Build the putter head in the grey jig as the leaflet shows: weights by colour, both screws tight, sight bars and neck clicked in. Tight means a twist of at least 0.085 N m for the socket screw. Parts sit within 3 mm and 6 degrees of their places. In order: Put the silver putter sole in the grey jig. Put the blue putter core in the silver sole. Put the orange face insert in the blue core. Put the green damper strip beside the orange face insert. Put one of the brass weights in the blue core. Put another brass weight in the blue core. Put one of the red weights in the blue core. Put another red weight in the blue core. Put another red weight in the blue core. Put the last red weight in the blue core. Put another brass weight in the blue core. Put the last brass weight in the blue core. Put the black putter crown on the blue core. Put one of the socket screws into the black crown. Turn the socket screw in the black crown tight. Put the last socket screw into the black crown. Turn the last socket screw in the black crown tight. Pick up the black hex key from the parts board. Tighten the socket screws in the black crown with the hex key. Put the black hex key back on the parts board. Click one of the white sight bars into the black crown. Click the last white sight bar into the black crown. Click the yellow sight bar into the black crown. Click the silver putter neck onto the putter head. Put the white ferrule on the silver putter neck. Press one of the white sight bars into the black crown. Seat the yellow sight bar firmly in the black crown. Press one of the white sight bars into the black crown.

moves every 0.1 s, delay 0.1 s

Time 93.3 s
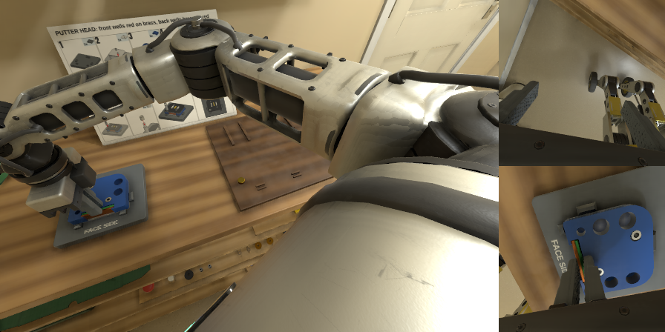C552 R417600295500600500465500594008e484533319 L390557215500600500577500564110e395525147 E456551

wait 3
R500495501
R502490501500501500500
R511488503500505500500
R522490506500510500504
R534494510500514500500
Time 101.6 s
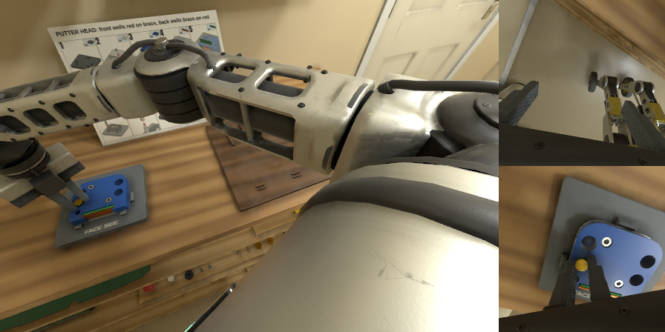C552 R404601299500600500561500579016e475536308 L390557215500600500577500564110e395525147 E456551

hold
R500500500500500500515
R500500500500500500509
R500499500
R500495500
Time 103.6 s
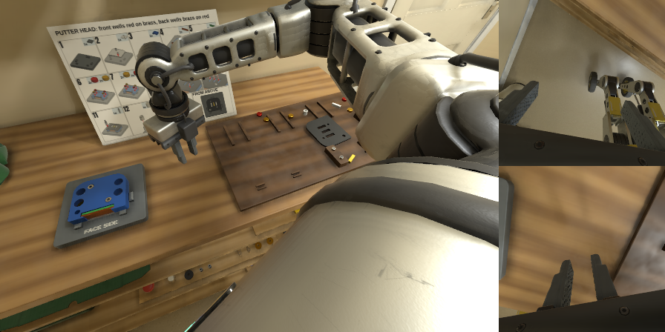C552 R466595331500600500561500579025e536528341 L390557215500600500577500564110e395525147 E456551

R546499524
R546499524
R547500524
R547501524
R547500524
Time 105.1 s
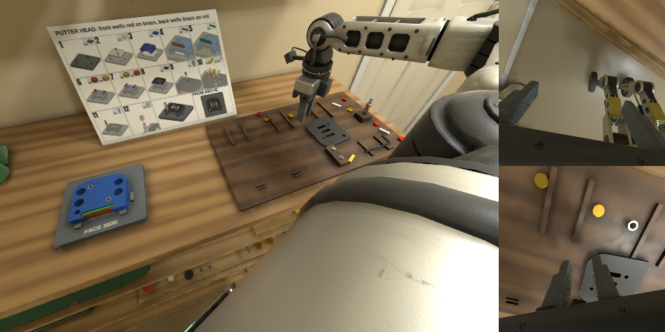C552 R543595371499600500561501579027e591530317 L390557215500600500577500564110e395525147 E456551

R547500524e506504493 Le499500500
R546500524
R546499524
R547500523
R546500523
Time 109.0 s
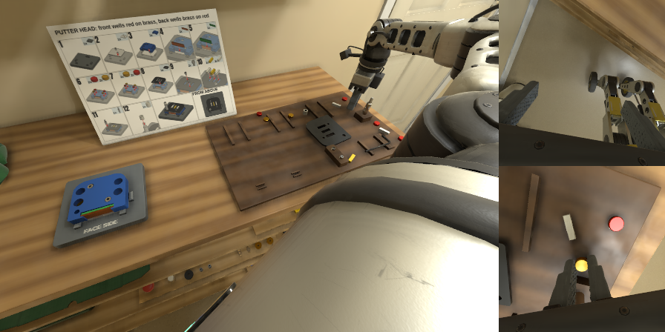C552 R584603392500600500561500579016e586531322 L390556215500600500577500564110e395525147 E456551

hold
R500495500
R498489499
R491481496500501500500
R482477491
R469483484499502500500
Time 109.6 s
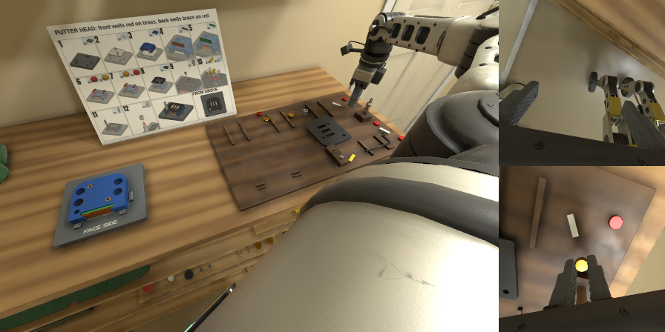C552 R581597391500600500561500579016e589530319 L390556215500600500577500564110e395525147 E456551

R459493478
R454498476500501500500
R454500475500501501500
R454500475499502501500
R455501475
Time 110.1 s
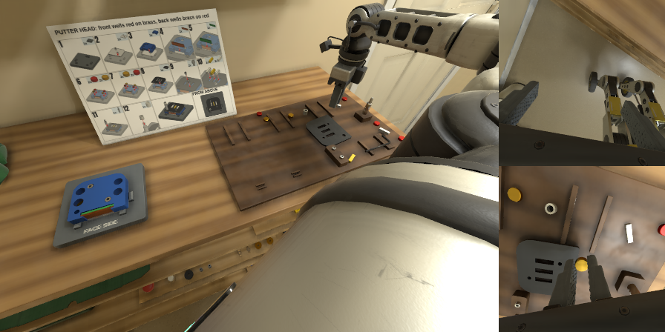C552 R561594380500600501563499578016e592530315 L390556215500600500577500564110e395525147 E456551

R454501475500501500500
R453501475500501500500
R453501475499501501500
R454500475499502501500
R453500476
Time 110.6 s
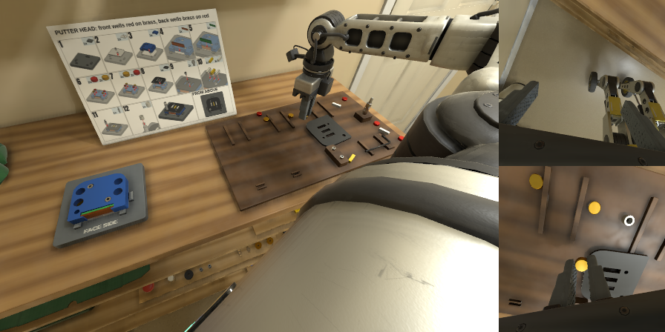C552 R533594365500600500565500576016e588530320 L390556215500600500577500564110e395525147 E456551

R453500476500501500500e479497518 Le501500500
R453500476500501500500e476495519 Le501500500
R454500477500502500500e473495520
R455500476e470496519 Le501499500
R454500475e467496518
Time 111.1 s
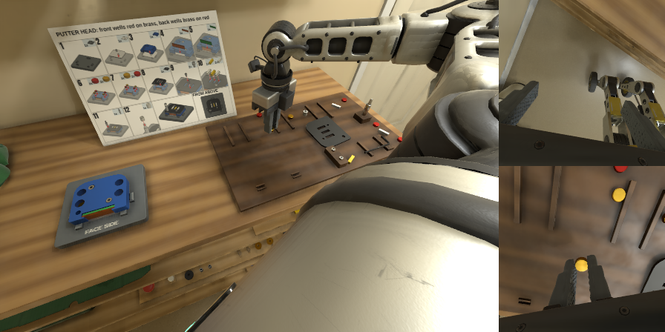C552 R510595353500600500567500574016e577530329 L390557215500600500577500564110e395526147 E456551

R453499475500501501500e463497518
R453498475500502501500e461496516
R454499475
R454499476500501500500
R453499477500502500500
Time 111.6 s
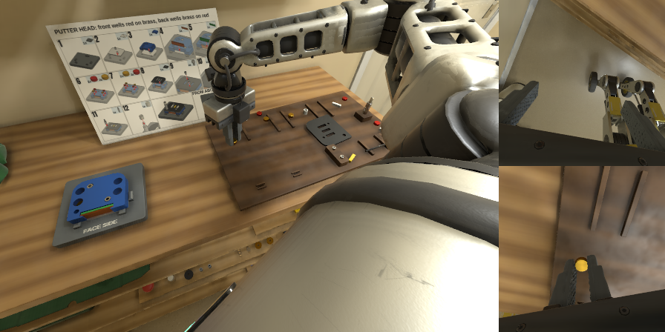C552 R483593338500600500569500572016e551526339 L390556215500600500577500564110e395525148 E456551

R453500476
R454500476
R454500476500501501500
R454500476500502501500
R454500475
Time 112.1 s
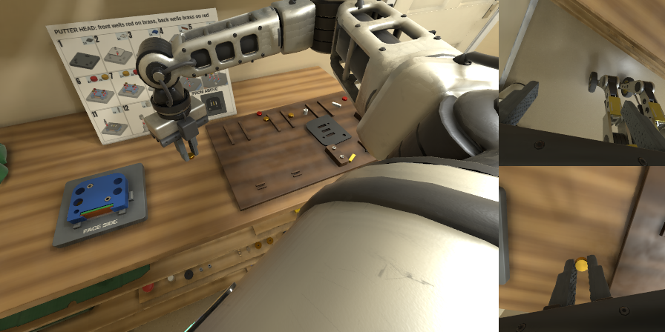C552 R460593326500600500571500571016e529526340 L390556215500600500577500564110e395525148 E456551

R454500476500501500500e450499487
R454500477500501500500
R455499477500502501500
R457500477
R464504481500501501500
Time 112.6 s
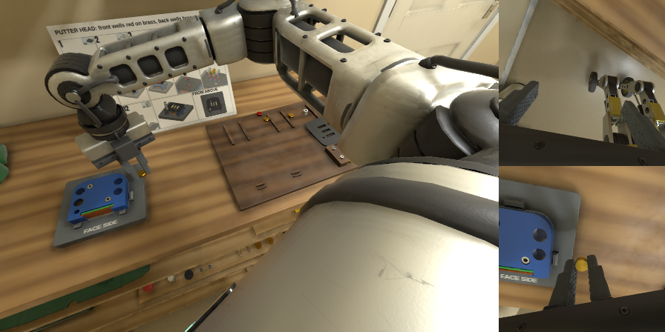C552 R435594313500600500573500568016e503527333 L390556215500600500577500564110e395525148 E456551

R474508486
R486510493
R496510498
R500507500
hold
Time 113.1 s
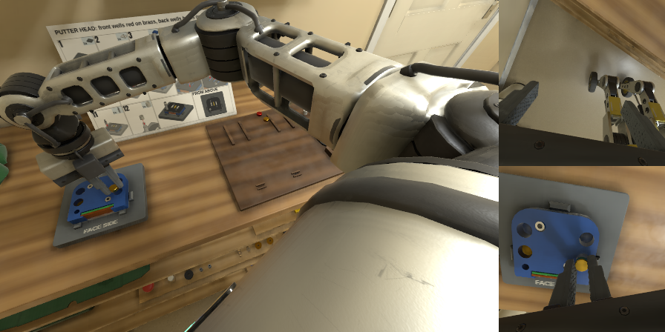C552 R423598306500600500574500568016e491531325 L390556215500600500577500564110e395525147 E456551

hold
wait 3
R500502500
R501504501
R501505501
R500504500
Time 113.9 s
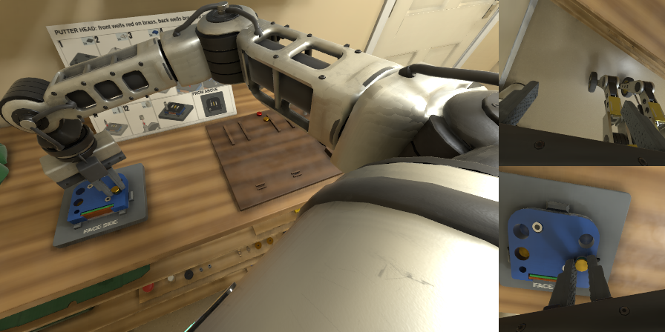C552 R423599307499600500574500568016e492532326 L390556215500600500577500564110e395525147 E456551

hold
hold
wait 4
R501500500
hold
hold
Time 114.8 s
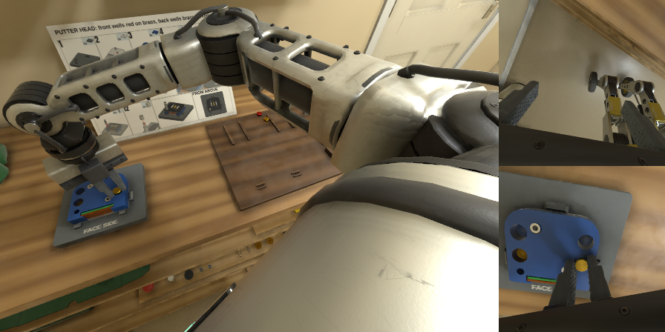C552 R423600306500600500574500568016e491532325 L390556215500600500577500564110e395525147 E456551

hold
R500500500500500500515
R500500500500500500509
hold
hold
R500497500
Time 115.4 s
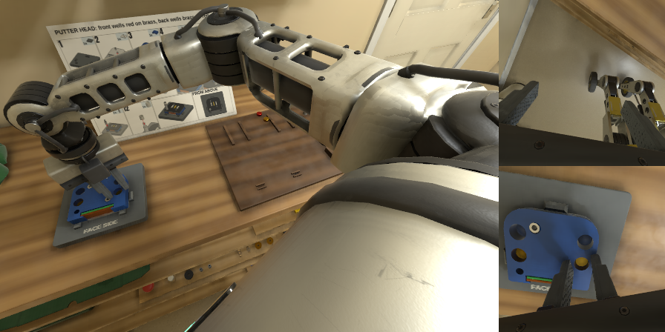C552 R423600307499600500574500568025e492532326 L390556215500600500577500564110e395525147 E456551

R500492500
R505489505
R514489514
R524492523
R533496530
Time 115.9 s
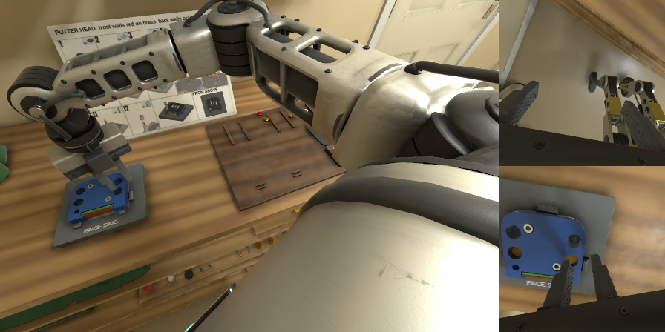C552 R427596311499600500574501568025e495530328 L390556215500600500577500564110e395525148 E456551

R536499534
R537500535
R536500534500500499504
R536500534
R536500535e537495508
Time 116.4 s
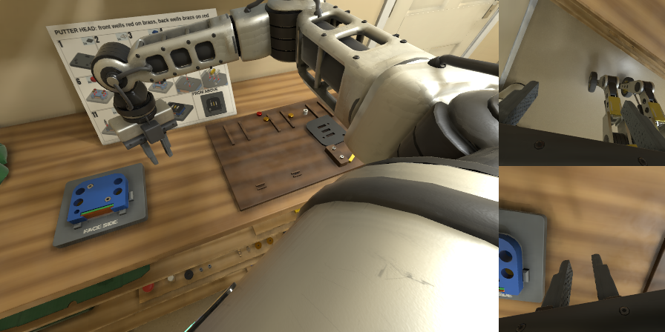C552 R448595331500600500574500568029e519528339 L390556215500600500577500564110e395525147 E456551

R537500535500500500497
R537500535
R538500536
R538500536
R537500536
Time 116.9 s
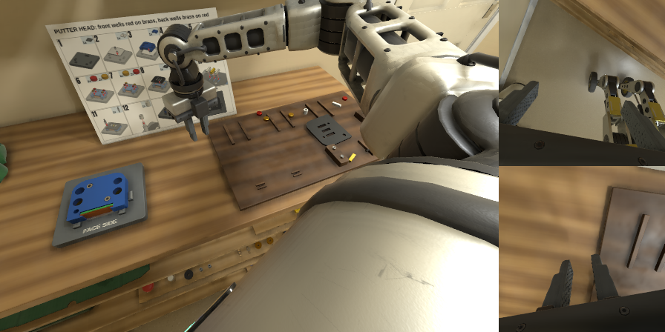C552 R467594348499600500574501568026e536527341 L390556215500600500577500564110e395525148 E456551

R536500536
R536501535500500500505
R537501535e523498496
R537501535500500499497
R536500536
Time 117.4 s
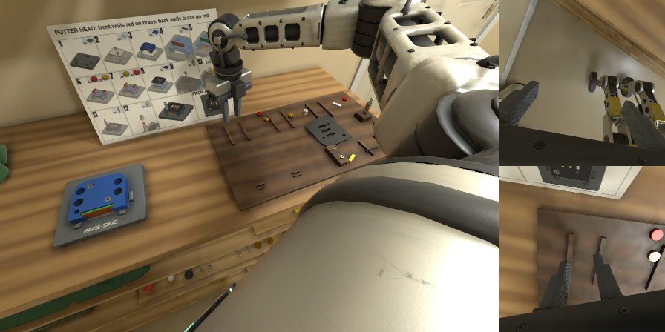C552 R489596370500600499573501568028e553529339 L390557215500600500577500564110e395525147 E456551

R536501536
R534501533
R530503527
R520506519
R510509510501501500500
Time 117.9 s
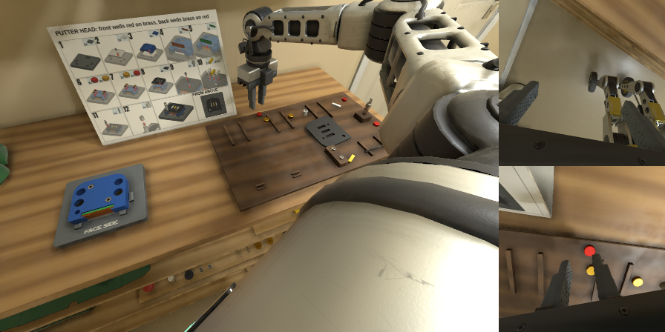C552 R505597385500600499573501568028e557530338 L390557215500600500577500564110e395525147 E456551

R503508503
R501504501
hold
hold
hold
R499507498
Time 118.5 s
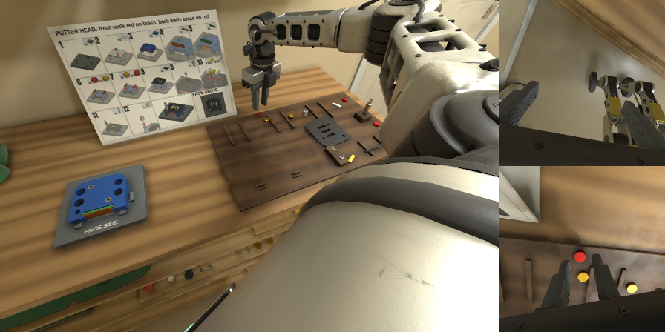C552 R506599387500600500574500567028e557531338 L390557215500600500577500564110e395525147 E456551

R499515497
R499517497
R499514499
R500508500
hold
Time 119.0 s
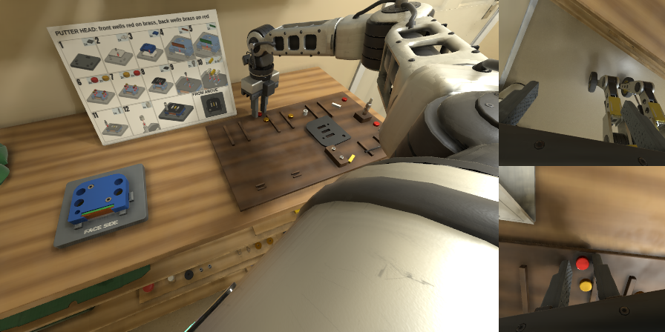C552 R506606386500600500574500567028e557533338 L390557215500600500577500564110e395525147 E456551

hold
R499499500500500500472
hold
R500500500
hold
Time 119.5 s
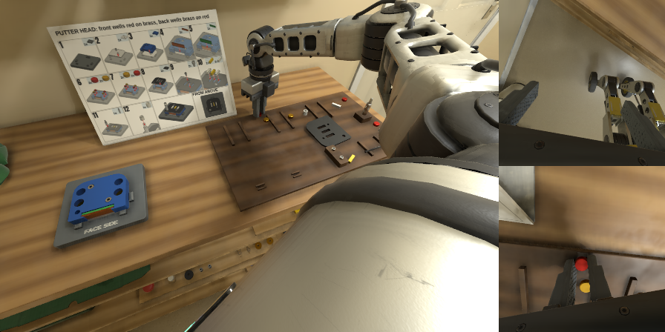C552 R506606386500600500574500567016e557533338 L390557215500600500577500564110e395525147 E456551

R500499500
R500495500
R499491500
hold
R500498500
hold
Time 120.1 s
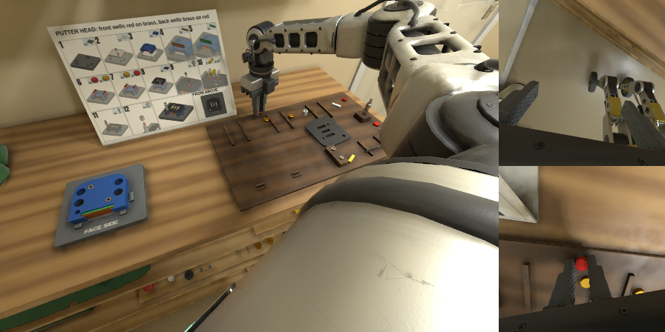C552 R506604386500600500574500567016e557532338 L390557215500600500577500564110e395525147 E456551

hold
R500494500
R498488499
R492480494500501500500
R483478486
R471484477500502500500e492491502 Le500500501
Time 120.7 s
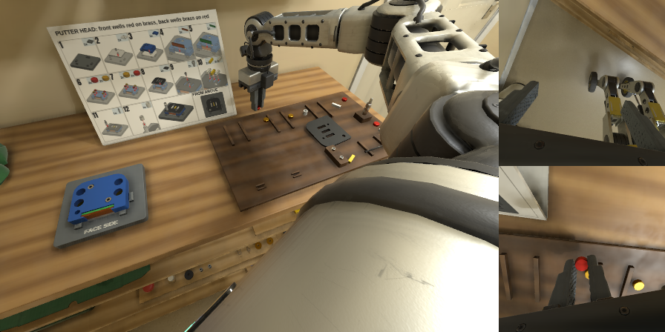C552 R503598384500600500575500567016e558531338 L390557215500600500577500564110e395525147 E456551

R461493471
R456498468499502500500
R456500466499502500500
R456500466500502500500
R456500467500502500500
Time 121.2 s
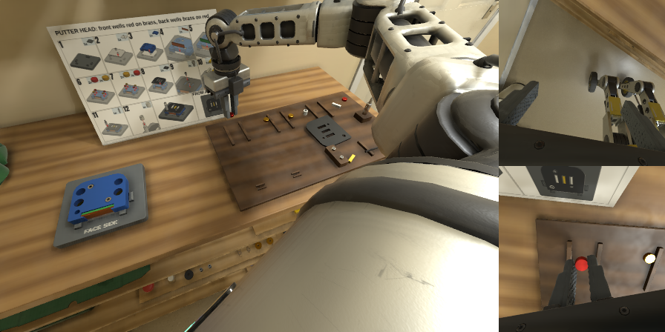C552 R482594367500600500577500564016e549528340 L390556215500600500577500564110e395525147 E456551

R457500467500502500500
R457500467500502501500e465498501
R456500468500502501500e462497499
R456500468500502500500
R457500468
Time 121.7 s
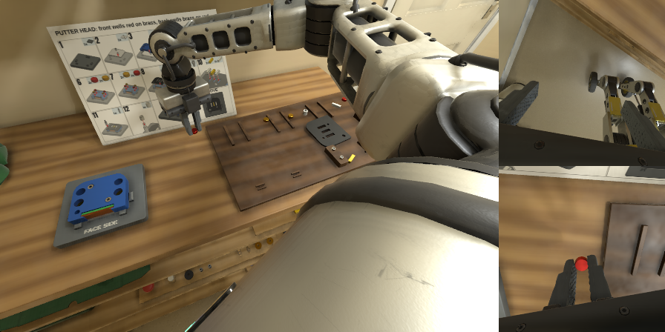C552 R455594347500600500580500561016e526528340 L390556215500600500577500564110e395525147 E456551

R457500468500502500500
R457499467
R457499466500502501500
R457500466500502501500
R457500467500502501500
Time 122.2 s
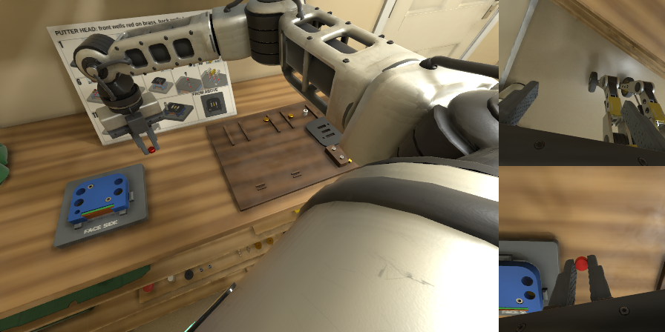C552 R432594329500600500582500558016e503529333 L390556215500600500577500564110e395525147 E456551

R456499468
R457499468500502500500
R457500468500502500500
R459500469500502501500
R466503474
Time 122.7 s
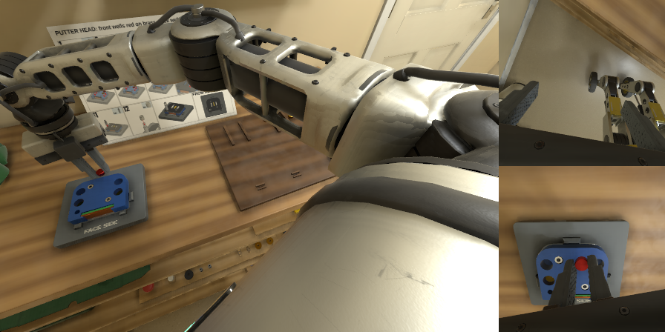C552 R409594311500600499584500555016e480531315 L390556215500600500577500564110e395525147 E456551

R475507481501501501500
R486511490
R496511497
R500507501500500500500
hold
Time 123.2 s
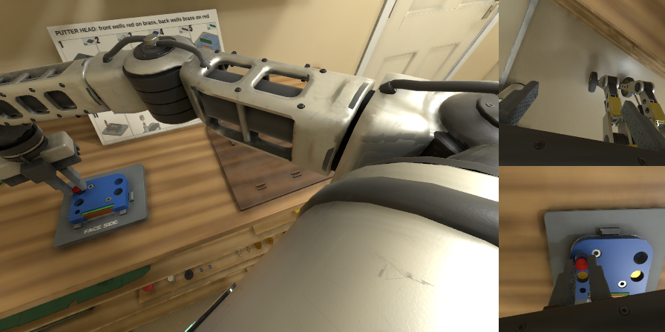C552 R402598306500600500584500554016e474534306 L390556215500600500577500564110e395525147 E456551

hold
hold
hold
R500502501
R500503501
R500505500
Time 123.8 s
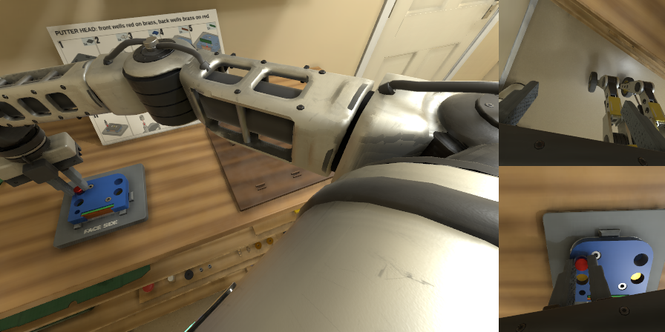C552 R402599306500600500584500554016e473535305 L390556215500600500577500564110e395525147 E456551

R500504500
R499503500
hold
R500500500
hold
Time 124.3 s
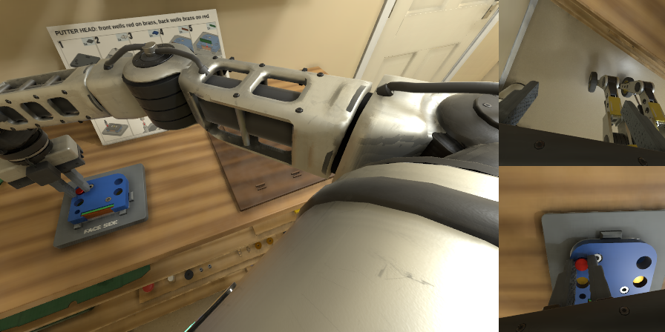C552 R402601306500600500584500554016e473536305 L390556215500600500577500564110e395525147 E456551

hold
hold
R500500500500500500514
R500500500500500500508
hold
hold
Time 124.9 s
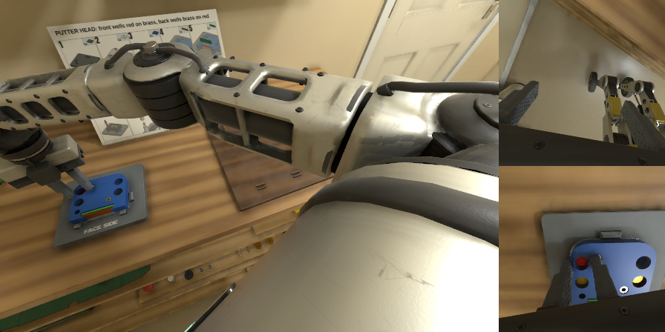C552 R402601307500600500584500554024e473536305 L390556215500600500577500564110e395525147 E456551

R500497500
R500491500
R508488502
R522489507
R537492513
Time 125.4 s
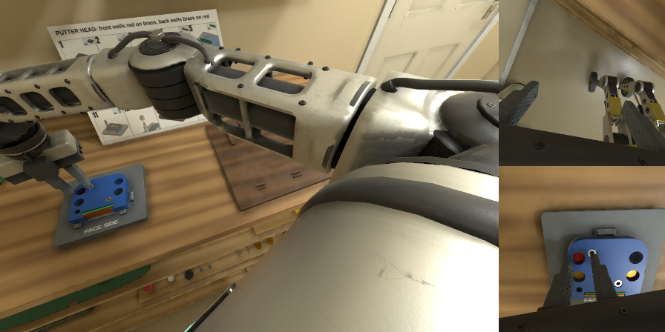C552 R406596308500600500584500554024e478532312 L390557215500600500577500564110e395525147 E456551

R547496516
R552500517e546491541
R553501518e547492534
R553501518e548495529
R553500517e551496525
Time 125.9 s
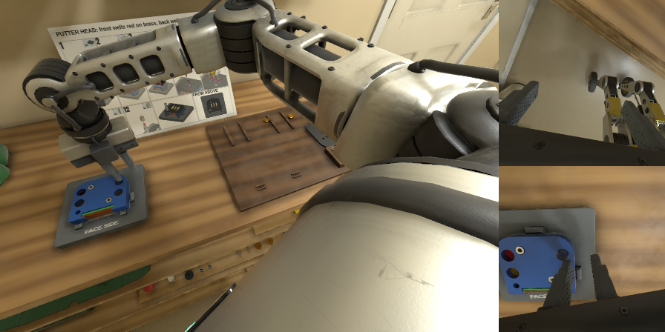C552 R433596317499600501584500554024e502528332 L390557215500600500577500564110e395525147 E456551

R553500517499500499504e551496520
R553501518e550495515
R552501518500500499497e553498512
R552500518e553499508 Le500498500
R552500517e552497503
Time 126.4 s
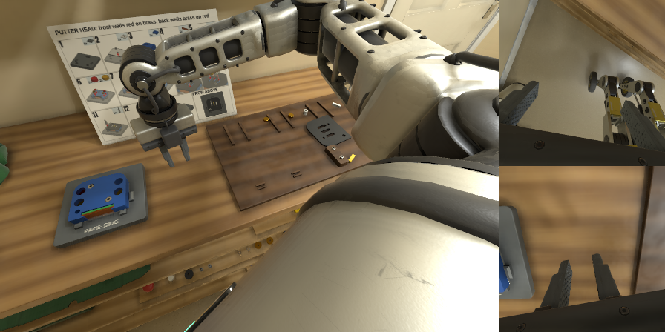C552 R461596327499600500584501554025e531527340 L390557215500600500577500564110e395525147 E456551

R552501516
R551499517
R552500517
R552500517
R551500517500500500504
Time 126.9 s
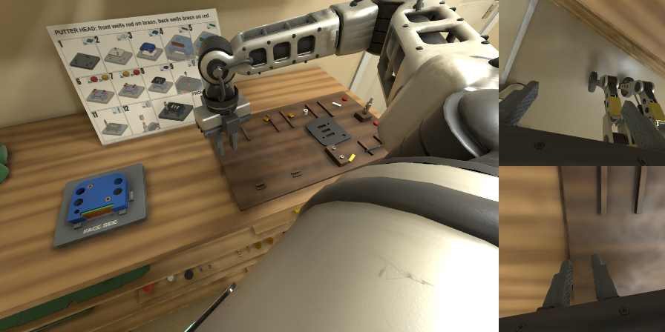C552 R490595336499600500584500554025e561527337 L390556215500600500577500564110e395525147 E456551

R551500518
R551500518
R551500517
R551500517
R552500517500500499500
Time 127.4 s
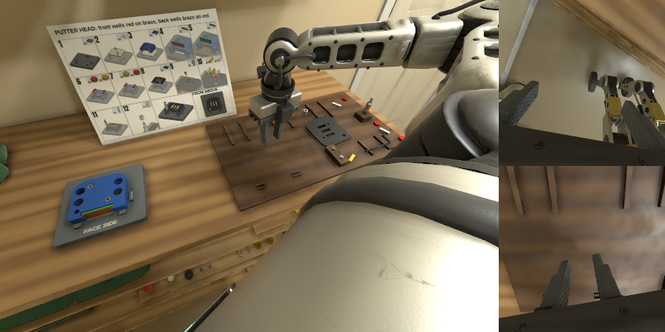C552 R515595344499600500584501554029e582530325 L390556215500600500577500564110e395525147 E456551

R552500517
R552500517500500499503
R551501518e521505472
R551501518500500500497e517506475
R551500518e513505479
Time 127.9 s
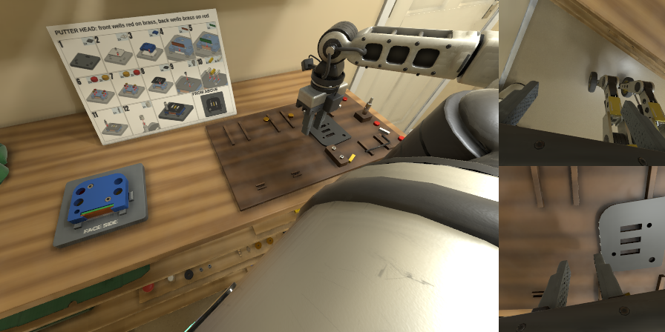C552 R546595355499600500584501554028e599533306 L390556215500600500577500564110e395525147 E456551

R552500517e511503481
R552500517e508503485
R551500517e506502488
R550500517e504500492
R551500517e502500496
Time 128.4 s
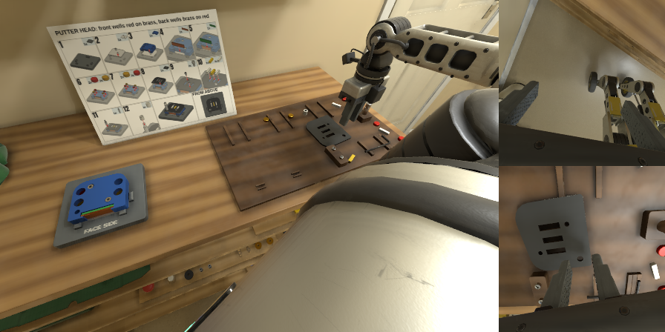C552 R571595363499600500584501554028e603534299 L390556215500600500577500564110e395525147 E456551

R551500517e500501500
R548501516e498500505
R543504515e496500508
R531507511
R516510506
